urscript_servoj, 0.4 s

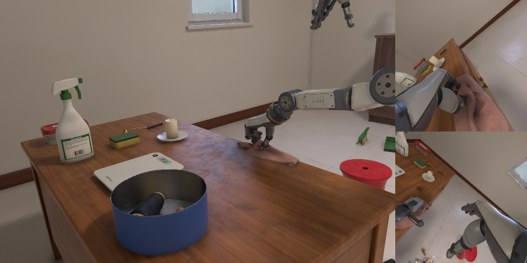R joints 106 8 -89 99 -110 91 -90, 437 71 382, 0 0 -100, 100 0 0, 96, tips 15 -12 123, 21 106 124, 4 106 125, -13 107 122, -28 104 102. L joints 20 14 -7 61 15 -34 1, 558 251 15, 17 1 -99, -98 -3 -17, 2, tips 16 -35 122, 16 -60 124, 6 -44 69, -10 -40 61, -21 -40 55. Torso joints 450. Camera -119 970 395, 78 -55 -31, -59 -80 -6
servoj([1.8565, 0.1457, -1.5498, 1.7316, -1.9271, 1.5953, -1.5627]) # right
rq_move(0) # right
set_thumb([0.015, -0.012, 0.123]) # right
set_index([0.021, 0.106, 0.124]) # right
set_middle([0.004, 0.106, 0.125]) # right
set_ring([-0.013, 0.107, 0.122]) # right
set_little([-0.028, 0.104, 0.102]) # right
servoj([0.3496, 0.2517, -0.1164, 1.0666, 0.2674, -0.5864, 0.0102]) # left
rq_move(251) # left
set_thumb([0.016, -0.035, 0.122]) # left
set_index([0.016, -0.060, 0.124]) # left
set_middle([0.006, -0.044, 0.069]) # left
set_ring([-0.010, -0.040, 0.061]) # left
set_little([-0.021, -0.040, 0.055]) # left
set_torso([0.450])

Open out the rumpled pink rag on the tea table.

servoj([1.8561, 0.1450, -1.5503, 1.7308, -1.9274, 1.5950, -1.5631]) # right
servoj([0.0701, 0.2010, -0.0104, 1.3849, 0.1025, -0.5845, 0.1291]) # left
rq_move(236) # left
set_thumb([0.015, -0.030, 0.124]) # left
set_index([0.016, -0.061, 0.125]) # left
set_middle([0.006, -0.044, 0.070]) # left
set_ring([-0.010, -0.041, 0.061]) # left
